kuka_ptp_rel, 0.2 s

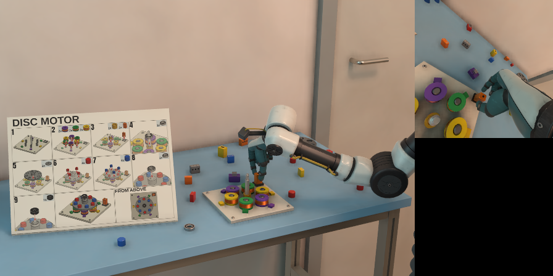R joints 31 12 87 -24 -95 58, 530 -409 45, 0 -3 -100, 38 -92 2, 13, tips 15 27 124, 15 67 125, 6 43 73, -10 41 65, -21 40 59. Torso joints 301. Base. Camera 632 1271 781, 2 -94 -35, -100 -2 -1

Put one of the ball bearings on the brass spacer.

PTP_REL {A1 0.26, A2 -0.08, A3 0.46, A4 -0.12, A5 -0.63, A6 -0.33}
GRIP(13.6)
SET_middle({middle_x 0.1, middle_y 0.8, middle_z 1.1})
SET_ring({ring_x 0.0, ring_y -1.1, ring_z 0.4})
SET_little({little_x -0.4, little_y -1.1, little_z 0.8})
